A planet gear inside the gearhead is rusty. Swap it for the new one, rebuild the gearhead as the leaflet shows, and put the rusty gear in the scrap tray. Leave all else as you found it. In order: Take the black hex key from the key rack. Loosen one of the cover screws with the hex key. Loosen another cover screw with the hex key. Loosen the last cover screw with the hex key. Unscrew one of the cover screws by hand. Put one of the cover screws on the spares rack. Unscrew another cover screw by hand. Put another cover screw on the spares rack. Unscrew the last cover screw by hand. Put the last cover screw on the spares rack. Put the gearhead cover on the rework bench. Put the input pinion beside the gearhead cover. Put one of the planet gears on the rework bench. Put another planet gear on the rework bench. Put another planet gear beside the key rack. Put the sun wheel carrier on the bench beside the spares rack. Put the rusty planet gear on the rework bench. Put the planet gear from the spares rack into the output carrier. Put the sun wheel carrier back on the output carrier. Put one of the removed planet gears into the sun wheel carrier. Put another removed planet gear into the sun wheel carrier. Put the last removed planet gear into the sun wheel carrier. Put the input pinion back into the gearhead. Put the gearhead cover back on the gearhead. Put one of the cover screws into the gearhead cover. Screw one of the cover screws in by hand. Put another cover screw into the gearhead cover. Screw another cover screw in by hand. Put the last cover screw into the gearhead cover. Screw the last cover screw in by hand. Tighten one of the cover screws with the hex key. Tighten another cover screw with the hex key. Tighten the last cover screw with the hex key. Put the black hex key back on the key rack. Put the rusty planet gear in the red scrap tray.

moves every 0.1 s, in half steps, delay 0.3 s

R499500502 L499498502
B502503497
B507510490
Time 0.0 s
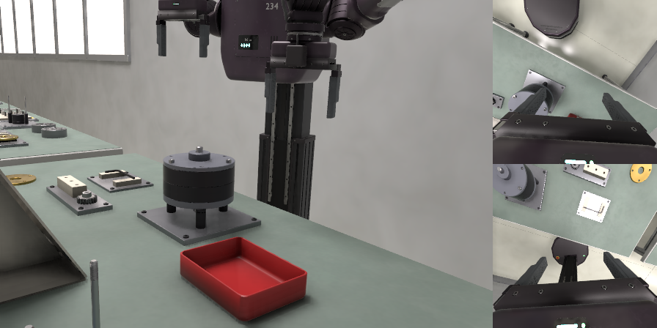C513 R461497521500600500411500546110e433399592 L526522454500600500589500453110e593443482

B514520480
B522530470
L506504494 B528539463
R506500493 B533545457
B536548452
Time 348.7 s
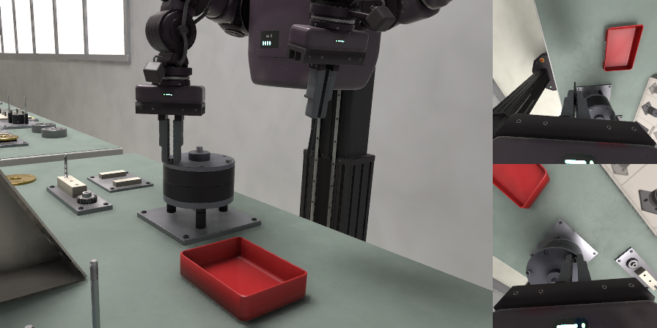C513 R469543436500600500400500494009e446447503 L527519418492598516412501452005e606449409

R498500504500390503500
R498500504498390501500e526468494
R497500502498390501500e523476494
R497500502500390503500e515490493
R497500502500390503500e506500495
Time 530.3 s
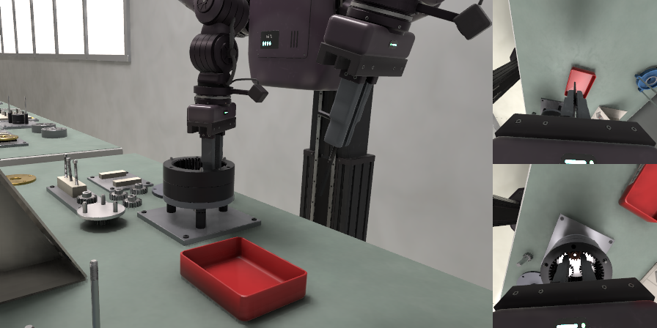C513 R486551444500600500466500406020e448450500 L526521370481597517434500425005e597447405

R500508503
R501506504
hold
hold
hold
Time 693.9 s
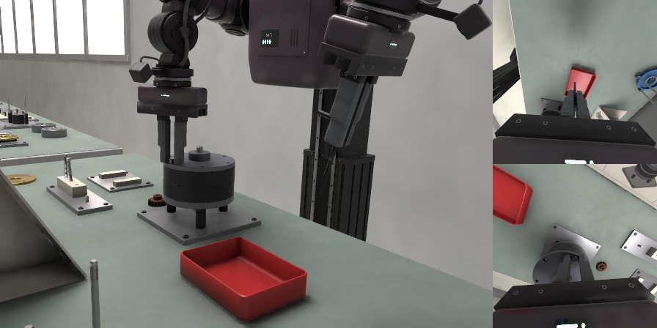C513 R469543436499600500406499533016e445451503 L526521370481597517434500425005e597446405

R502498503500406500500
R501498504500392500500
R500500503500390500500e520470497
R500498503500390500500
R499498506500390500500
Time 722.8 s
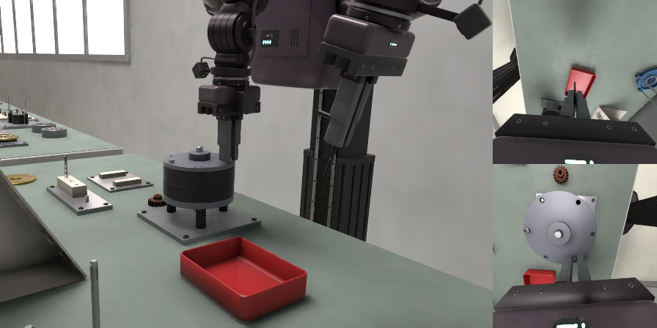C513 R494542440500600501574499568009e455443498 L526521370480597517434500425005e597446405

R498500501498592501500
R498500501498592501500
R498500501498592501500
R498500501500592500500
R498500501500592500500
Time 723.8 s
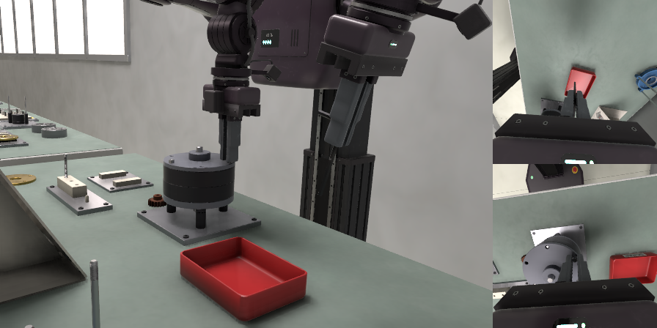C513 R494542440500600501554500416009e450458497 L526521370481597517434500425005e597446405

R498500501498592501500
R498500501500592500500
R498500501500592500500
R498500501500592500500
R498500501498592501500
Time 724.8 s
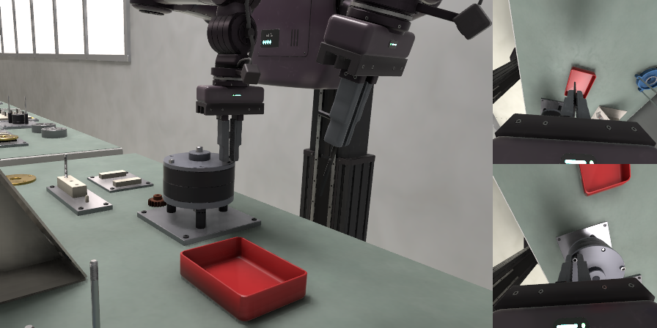C513 R494542440500600500408500462009e450462497 L526521370481597517434500425005e597446405

R500500503500544500500
hold
hold
R500500503500500500514e503490498
R500500503500500500507
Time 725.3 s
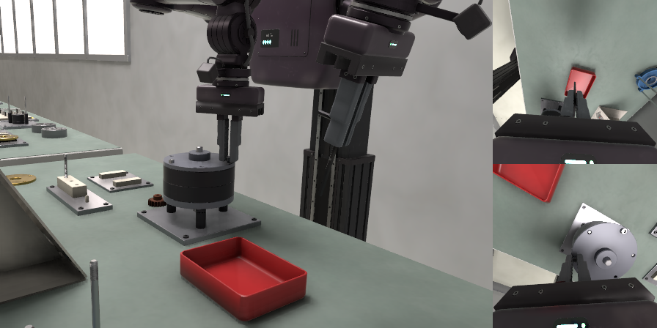C513 R494542440500600501405500532009e450462497 L526521370481597517434500425005e597446405

hold
hold
hold
hold
hold
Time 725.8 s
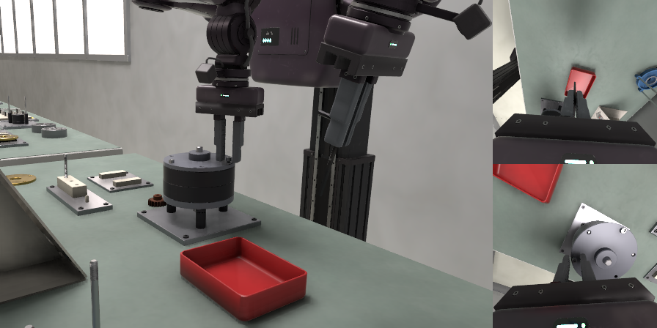C513 R494542440500600501406500533020e450461497 L526521370481597517434500425005e597445405

R500498503498490501500e504490499
R500498503498474501500e507474499
R502498503500442500500e516442497
R500496503500412500500e524422498
R498498504500396500500
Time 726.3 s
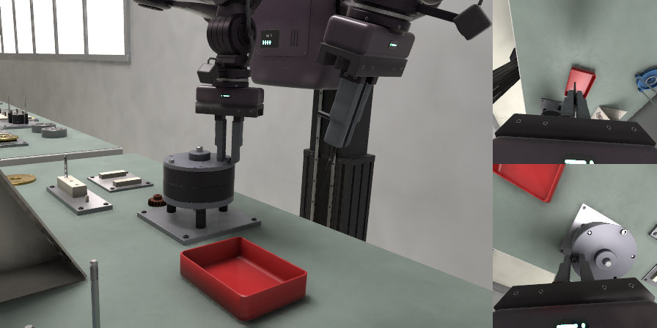C513 R494543440500600500404500527016e450460497 L526521370481597517434500425005e597446405

R501500504499390498500
R501498504500390497500
R498498504500390500500
R500498503500390500500
R501498502500392500500e526466497
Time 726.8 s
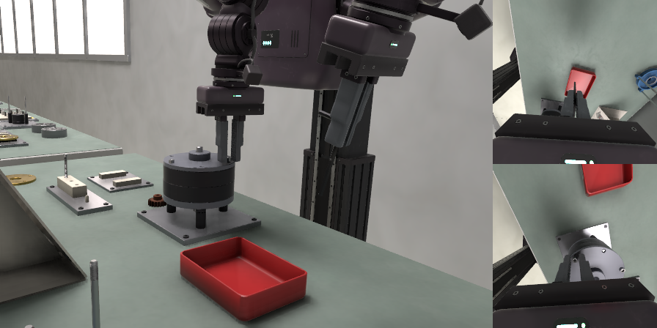C513 R494543440500600500418500442016e454446498 L526521370480597517434500425005e597446405

R501498502499392498500
R501498504499390498500
R498498504498390501500
R500498503498390501500e520482497
R500500503499390498500e510494497
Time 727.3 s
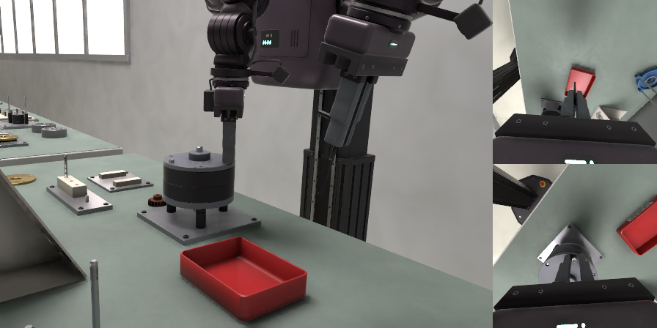C513 R494542440501600501509501400016e459437498 L526521370480597517434500425005e597446405

R500500503499390498500e506500498
R500498503500390500500e502504496
R500498503500392500500e503504495
R500498503500392500500e505502496
R501498504500390500500e503504498
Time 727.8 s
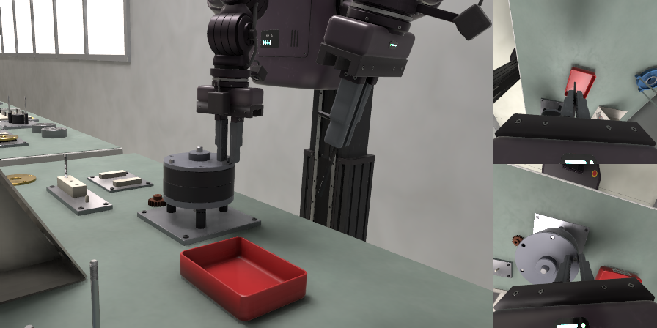C513 R493543440500600500586500449016e463433498 L526521370481597517434500425005e597446405

R501498504499390498500e500504497
R500500503499390498500e503502498
R500498503500390500500e505500496
R501498504500392500500e502504496
R502498503499424498500
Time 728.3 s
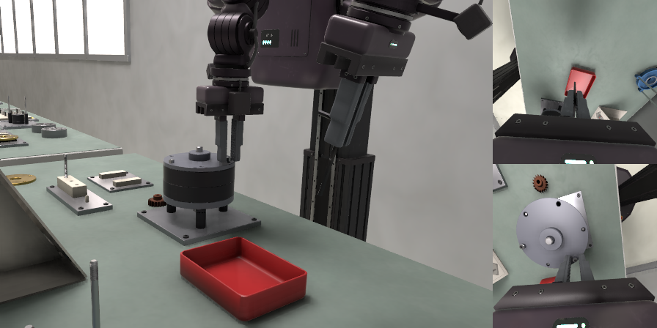C513 R494542440500600501587500548016e462433498 L526521370481597517434500425005e597446405

R500500503500468500500
hold
R500498503500500500495
hold
R501498504500500500495
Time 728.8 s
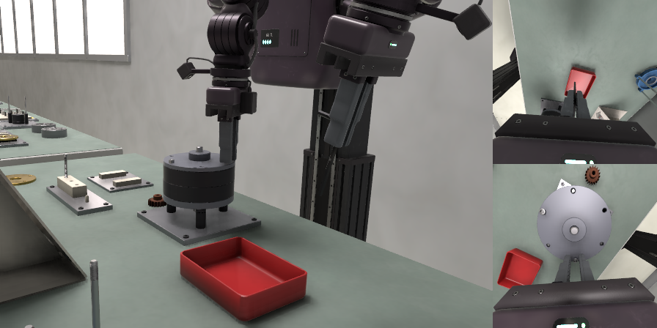C513 R494543440500600501529499596016e463432498 L526521370481597517434500425005e597446405

hold
R501498502500500500497
hold
R501500502497502500500
R501500502497534500500
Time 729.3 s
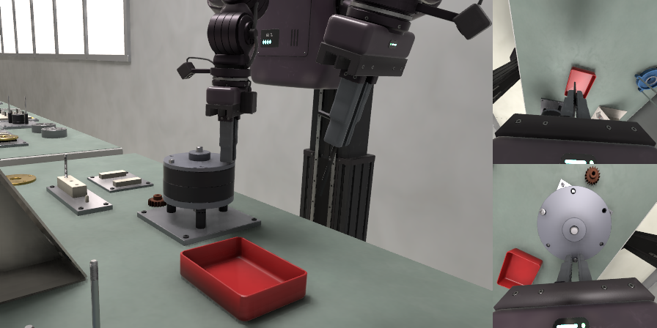C513 R494542440500600501529499596009e463432498 L526521370481597517434500425005e597446405

R501500502500578500497
R501498502500604500500
R501498502500610500500
R500498500500610500500
R500498500498612501500
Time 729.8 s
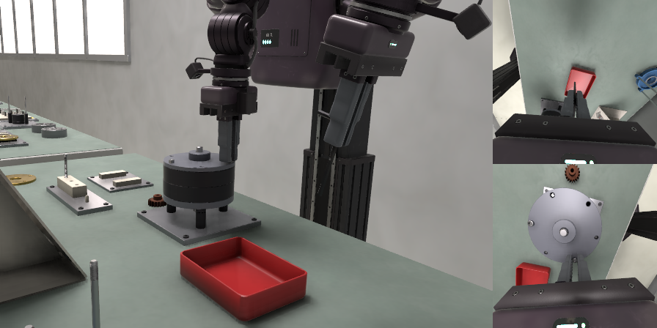C513 R494542440500600501563499578009e461434498 L526521370481597517434500425005e597446405

R500498500498612501500
R500498500498612501500
R498498501498610501500
R498498501498610501500e496514498
R498498501500610500500e502502499
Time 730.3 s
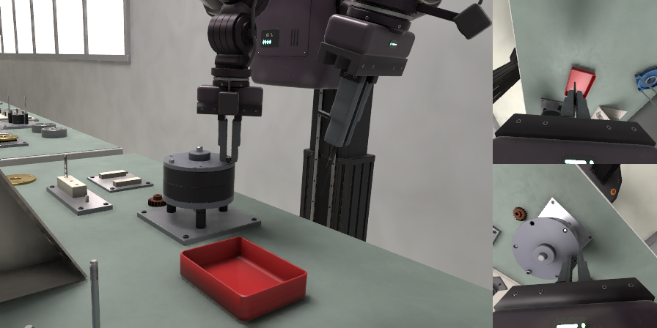C513 R494542441500600501600500494009e455444497 L526521370481597517434500425005e597446405

R497498500500610500500e503500498
R497498500498612501500e504498499
R498498501498612501500e503500498
R497498502498612501500e503498498
R497498502501610502500e502504496
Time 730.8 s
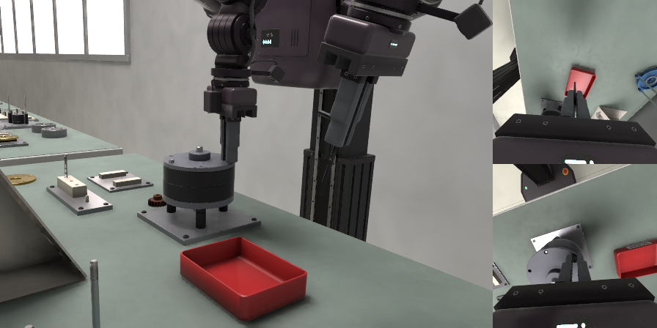C513 R494542441501600501546501411009e453448497 L526521370481597517434500425005e597446405

R497498502501610502500e505504496
R497498502498610501500e503502498
R497498502498610501500e503500498
R498498504500610500500e506498498
R498498504501610502500e505502496
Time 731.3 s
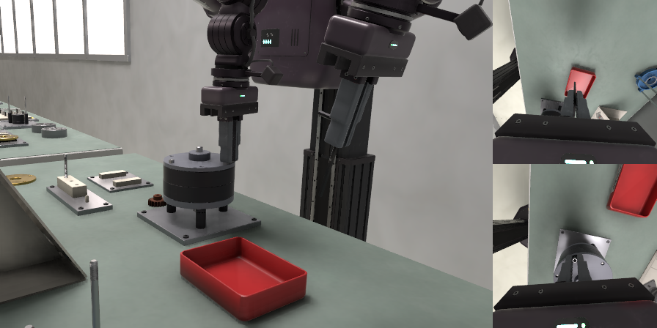C513 R494542440500600501437501423009e453448497 L526521370481597517434500425005e597446405

R498498504501608502500
R498498504500588500500e498512497
R498498504500558500500e504496499
R498498504500530500500
hold
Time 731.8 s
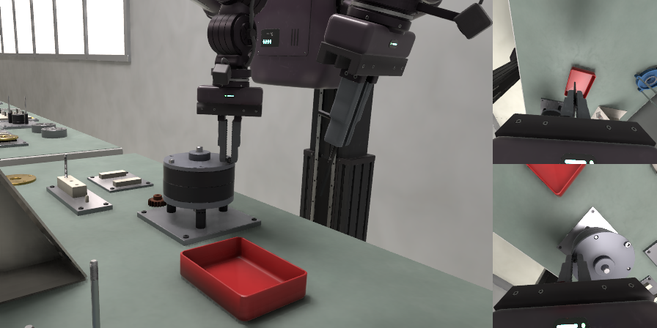C513 R494543440500600501401500514009e452450497 L526521370480597517434500425005e597446405

hold
hold
R498498504498500501507
hold
hold
hold
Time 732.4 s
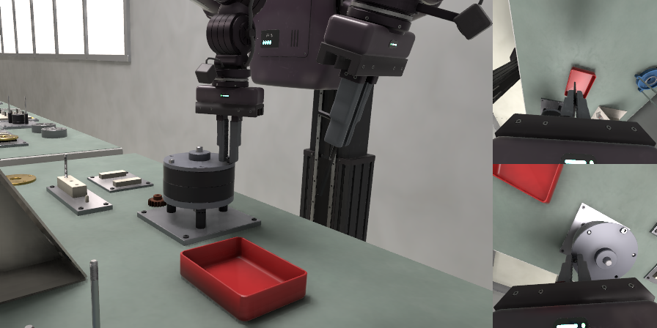C513 R494543440501600500406500533009e452450498 L526521370481597517434500425005e597446405

hold
R502500503500488500500
R502500503500472500500e511488494
R502500503500444500500
R501498504500412500500
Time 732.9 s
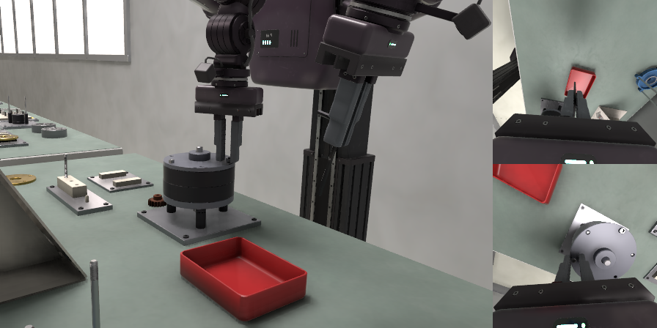C513 R493542440500600500406500533016e452450498 L526521370481597517434500425005e597446405

R501498504500394500500e520470499
R500498503500390500500
R501498502500390500500
R501498502499390498500e524466498
R501498504499392498500
